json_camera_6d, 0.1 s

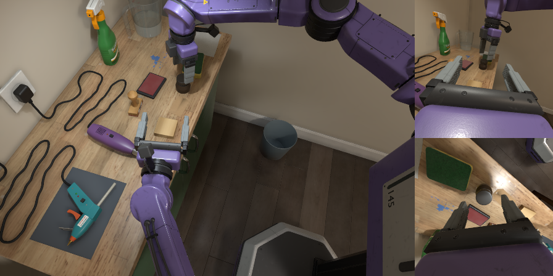R -75 -211 860, -7 50 86, 45 79 -42, 75. L -104 -43 695, 6 -86 51, 100 8 3, 92. Camera 730, 7 -50 -86
{"right": {"position": [-0.075, -0.211, 0.860], "rotation": [0.890, -0.356, 0.283, 0.449, 0.788, -0.420], "gripper": 0.075}, "left": {"position": [-0.104, -0.043, 0.695], "rotation": [0.065, -0.505, -0.860, 0.996, 0.082, 0.027], "gripper": 0.092}}

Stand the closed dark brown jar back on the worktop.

{"right": {"position": [-0.072, -0.236, 0.816], "rotation": [0.890, -0.357, 0.282, 0.450, 0.788, -0.421], "gripper": 0.079}, "left": {"position": [-0.104, -0.043, 0.695], "rotation": [0.065, -0.505, -0.861, 0.996, 0.082, 0.027], "gripper": 0.092}}
